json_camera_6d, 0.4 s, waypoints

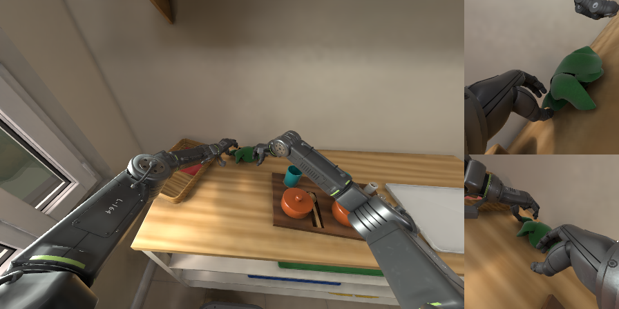R 108 26 684, -25 73 63, -17 -68 72, 26, tips 12 20 104, 20 58 105, 5 58 105, -8 34 55, -18 33 50. L 6 -23 813, 36 30 88, -51 86 -9, 32, tips 13 -17 105, 20 -61 105, 5 -62 105, -8 -33 55, -18 -33 50. Base. Head 4 42. Camera 1418, 0 -74 -67
{"right": {"position": [0.108, 0.026, 0.684], "rotation": [-0.954, -0.074, -0.290, -0.166, -0.676, 0.718], "gripper": 0.026, "thumb": [0.012, 0.020, 0.104], "index": [0.020, 0.058, 0.105], "middle": [0.005, 0.058, 0.105], "ring": [-0.008, 0.034, 0.055], "little": [-0.018, 0.033, 0.050]}, "left": {"position": [0.006, -0.023, 0.813], "rotation": [0.781, 0.417, -0.465, -0.509, 0.856, -0.087], "gripper": 0.032, "thumb": [0.013, -0.017, 0.105], "index": [0.020, -0.061, 0.105], "middle": [0.005, -0.062, 0.105], "ring": [-0.008, -0.033, 0.055], "little": [-0.018, -0.033, 0.050]}, "base": [0.000, 0.000, 0.000], "head": [0.070, 0.732]}

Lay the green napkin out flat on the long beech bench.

{"right": {"position": [0.108, 0.026, 0.685], "rotation": [-0.954, -0.074, -0.290, -0.166, -0.676, 0.718], "gripper": 0.026, "thumb": [0.012, 0.019, 0.104], "index": [0.020, 0.059, 0.105], "middle": [0.005, 0.059, 0.105], "ring": [-0.008, 0.034, 0.056], "little": [-0.018, 0.033, 0.051]}, "left": {"position": [-0.002, -0.019, 0.806], "rotation": [0.780, 0.415, -0.468, -0.482, 0.876, -0.026], "gripper": 0.014, "thumb": [0.013, -0.027, 0.105], "index": [0.020, -0.052, 0.105], "middle": [0.005, -0.053, 0.105], "ring": [-0.008, -0.033, 0.055], "little": [-0.018, -0.032, 0.050]}, "base": [0.000, 0.000, 0.000], "head": [0.070, 0.732]}
